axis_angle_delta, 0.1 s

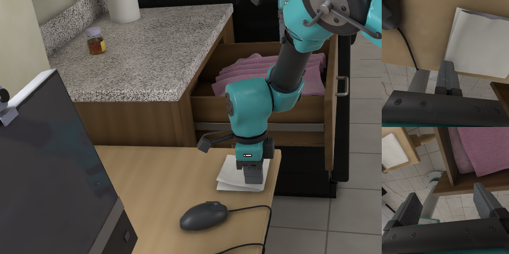R 645 -407 984, -1 21 -98, 5 -98 -21, 94. L 639 -41 788, 0 1 -100, 20 -98 -1, 0. Camera 273 873 1452, 43 -77 -47, -90 -42 -13

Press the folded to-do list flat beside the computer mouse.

right position: 0.0 0.0 0.0
left position: 2.1 0.3 0.7; rotation: 0.51 0.86 0.07 0.1
